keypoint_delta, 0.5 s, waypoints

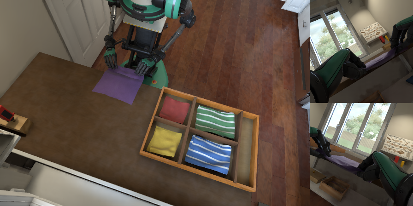R -192 1018 813, 27 59 -76, -8 -77 -63, 0, tips 15 36 125, 22 49 125, 5 49 126, -12 47 122, -27 49 109. L -49 1016 773, -59 52 -62, 30 85 44, 0, tips 15 -34 125, 22 -48 125, 4 -49 126, -12 -47 121, -28 -49 109. Base. Camera 1764, 6 88 47, 100 -7 0

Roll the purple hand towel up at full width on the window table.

R496483488508520524507524520t502516495i498492497m499495497r500501500l500501500 L495478487510530529508535524t500490497i499504498m500504498r500500500l500500500 B500500500
